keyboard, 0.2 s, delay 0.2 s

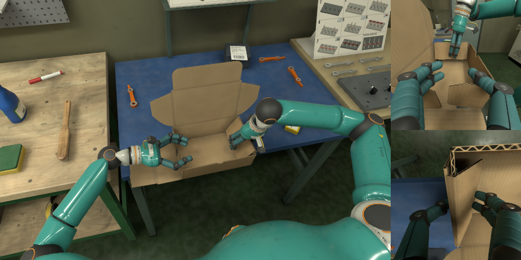R 198 717 523, -8 97 24, -97 -1 -26, 36, tips 0 -13 144, 12 42 146, -12 38 146. L -14 670 453, 95 17 25, 24 6 -97, 46, tips 0 32 145, 12 -33 146, -12 -30 146. Base. Camera 1608, 2 78 63, 100 -3 0

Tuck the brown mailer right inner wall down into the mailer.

R> a1 r1 x14 thumb 0 3 -1 L> z3
